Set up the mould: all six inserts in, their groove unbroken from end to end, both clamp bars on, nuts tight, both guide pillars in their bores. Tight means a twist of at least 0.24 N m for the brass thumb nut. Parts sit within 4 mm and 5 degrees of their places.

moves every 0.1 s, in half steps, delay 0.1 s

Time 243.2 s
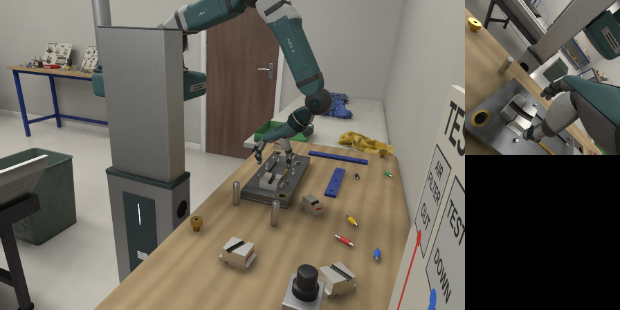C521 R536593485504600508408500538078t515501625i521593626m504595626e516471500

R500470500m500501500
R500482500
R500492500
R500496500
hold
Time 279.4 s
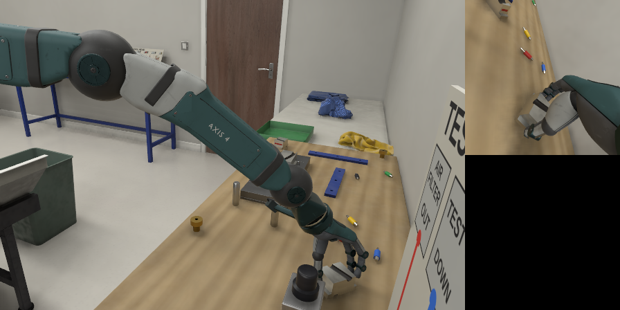C521 R556613381508598480593500537072t515504625i521591626m504592626e453512370

R500500500m500501500
R500500500502502499500
Ri500501500
R500500500500500500500
Rt500505500i500495500m500495500
hold
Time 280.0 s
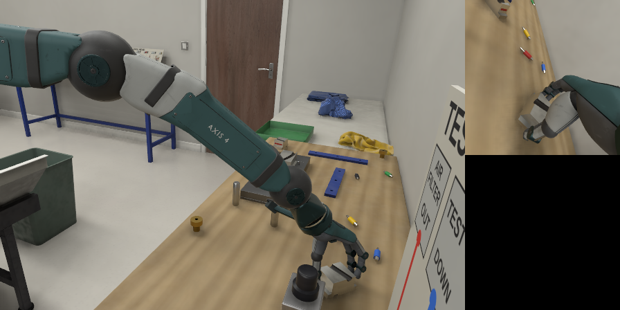C521 R556613381508598480593500536076t515501624i521592625m504592625e453512370

Rt500505500i500495500m500495500
Rt500505500i500495500m500495500
Rt500505500i500495500m500495500
Ri500495500m500495500
Rt500504500i500495500m500495500
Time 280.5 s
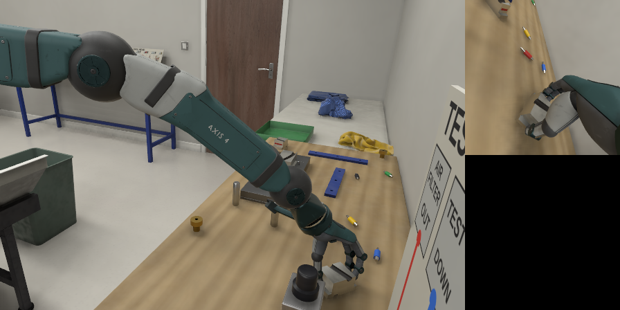C521 R556613381508598480593500537061t515509624i521584625m504585625e453512370

Rt500504500i499500500m500495500
Rt500504500i500501500m500495500
Rt500505500i500496500m500498500
Rt501519497i500486498m500494498
Rt502532493i499478496m500489497
Rt503536491i499477495m500487497
Rt503537490i499475495m500485497
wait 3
